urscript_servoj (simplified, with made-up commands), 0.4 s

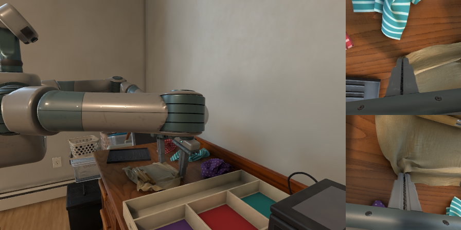R joints 93 43 -103 100 -85 71 53, 622 -214 22, 1 15 -99, -4 99 15, 2. L joints 96 12 -109 89 99 -64 75, 611 -50 20, 0 -15 -99, 0 -99 15, 2. Torso joints 581. Base. Camera 158 -876 423, 52 84 -18, 85 -52 2
right: servoj([1.6229, 0.7489, -1.8010, 1.7379, -1.4897, 1.2445, 0.9291])
right: rq_move(251)
left: servoj([1.6841, 0.2024, -1.8994, 1.5580, 1.7277, -1.1170, 1.3005])
left: rq_move(251)
set_torso([0.581])
set_base([0.000, 0.000, 0.0000])

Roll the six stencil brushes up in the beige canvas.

right: servoj([1.6222, 0.7546, -1.8006, 1.7385, -1.4879, 1.2454, 0.9237])
right: rq_move(183)
left: servoj([1.6842, 0.2099, -1.8995, 1.5641, 1.7272, -1.1177, 1.2988])
left: rq_move(184)
